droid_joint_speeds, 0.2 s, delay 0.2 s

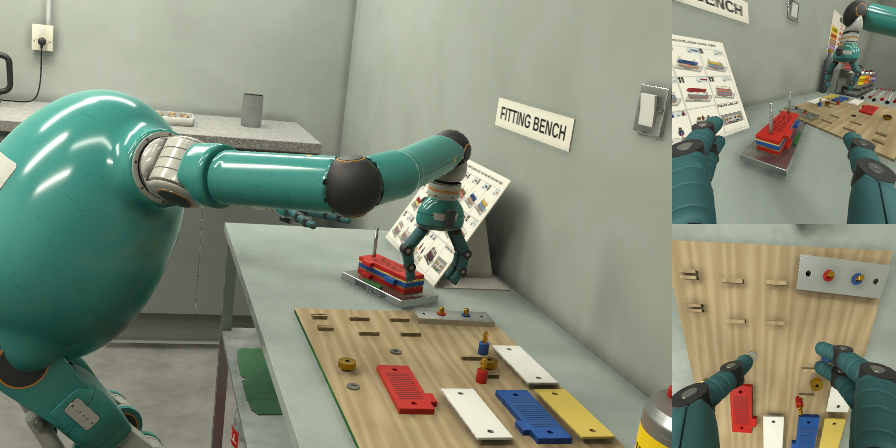R joints 87 91 -48 94 97 -97 41, 512 -417 142, 0 0 -100, 97 -26 0, 68, tips 0 -43 146, 12 42 147, -12 42 147. L joints 73 66 -59 110 14 6 145, 559 20 129, 42 -91 -8, -91 -42 0, 126, tips 0 75 145, 12 -74 147, -12 -74 147. Torso joints 368. Base. Camera -479 -1547 583, 54 80 -24, 84 -53 11

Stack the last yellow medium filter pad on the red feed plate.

[-0.34, 0.41, -0.02, -0.15, 0.22, 0.27, -0.34, 0.46, 0.000, 0.000, 0.000, 0.000, 0.000, 0.000, 0.000, 0.000, 0.000, 0.00, 0.00, 0.00, 0.00, 0.00, 0.00, 0.00, 0.00, 0.000, 0.000, 0.000, 0.000, 0.000, 0.000, 0.000, 0.000, 0.000, 0.000, 0.000, 0.000, 0.00]
